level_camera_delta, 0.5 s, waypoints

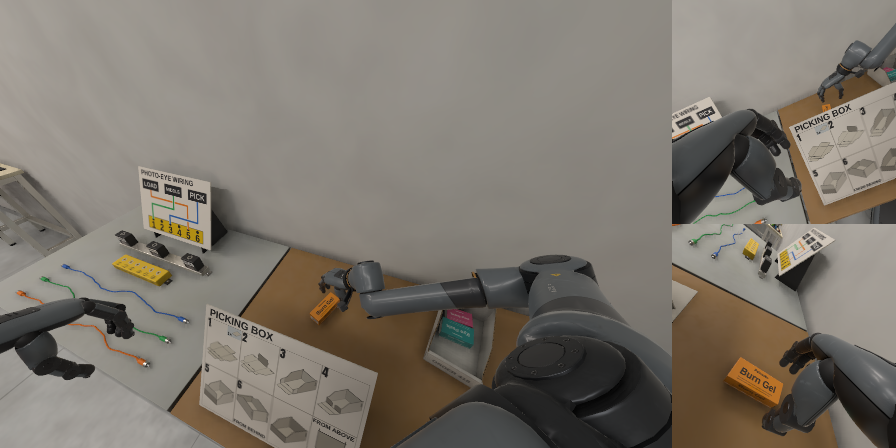R -5 653 417, 0 100 2, -71 -2 71, 67, tips 17 5 124, 27 88 125, 6 88 125, -16 89 121. L -380 392 152, 24 97 -7, -26 0 -97, 43, tips 17 -17 123, 26 -76 125, 6 -76 124, -15 -77 121. Base. Camera 761, 0 64 77, 100 0 0

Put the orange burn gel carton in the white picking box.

R468525506497490500501t500500500i500500500m500500500r500500500 L500500500500500500499t500500500i500500500m500500500r500500500 B500500500
